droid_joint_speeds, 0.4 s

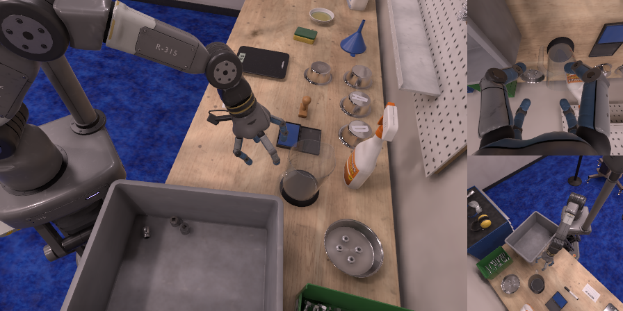R joints -66 36 82 -19 38 -7, 281 476 1144, 35 31 -88, 2 94 34, 79, tips 0 -46 124, 46 0 123, 0 46 123, -46 0 123. Torso joints 371. Camera 560 204 1666, -47 31 -82, 52 85 3

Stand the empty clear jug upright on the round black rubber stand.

[-0.01, -0.07, 0.08, -0.02, -0.05, 0.03, 0.37, 0.000, 0.000, 0.000, 0.000, 0.000, 0.000, 0.000, 0.000, 0.000, 0.000, 0.000, 0.000, 0.000]
